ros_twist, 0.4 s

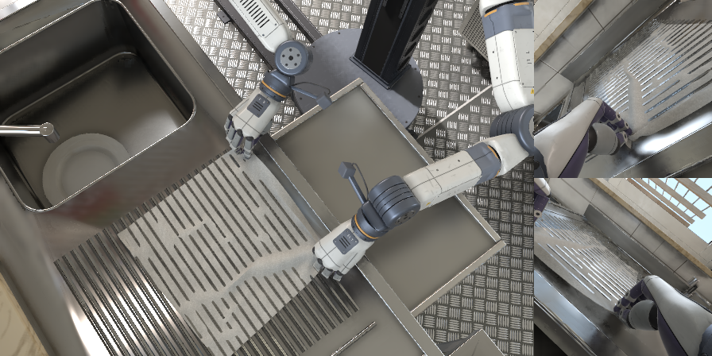R 630 83 894, 35 5 -93, 93 3 35, 0, tips 13 49 123, 23 52 126, 2 54 128, -12 50 122, -29 52 110. L 686 355 890, 6 -1 -100, -98 16 -6, 0, tips 14 -48 122, 22 -52 126, 5 -48 125, -13 -51 122, -28 -52 110. Camera 964 425 2056, -26 -22 -94, -69 73 2

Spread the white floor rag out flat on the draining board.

right_twist: {linear: {x: -0.001, y: -0.001, z: 0.008}, angular: {x: -0.01, y: 0.03, z: 0.00}}
right_gripper: {position: 0.044}
right_thumb: {thumb_x: -0.005, thumb_y: -0.102, thumb_z: 0.016}
right_index: {index_x: 0.001, index_y: 0.077, index_z: 0.004}
right_middle: {middle_x: 0.002, middle_y: 0.048, middle_z: -0.002}
right_ring: {ring_x: 0.001, ring_y: 0.050, ring_z: -0.002}
right_little: {little_x: 0.007, little_y: 0.044, little_z: -0.002}
left_twist: {linear: {x: 0.001, y: 0.002, z: 0.002}, angular: {x: 0.00, y: 0.01, z: 0.00}}
left_gripper: {position: 0.040}
left_thumb: {thumb_x: -0.006, thumb_y: 0.093, thumb_z: 0.018}
left_index: {index_x: 0.000, index_y: -0.071, index_z: 0.007}
left_middle: {middle_x: 0.001, middle_y: -0.049, middle_z: 0.003}
left_ring: {ring_x: 0.002, ring_y: -0.032, ring_z: -0.002}
left_little: {little_x: 0.003, little_y: -0.041, little_z: -0.003}
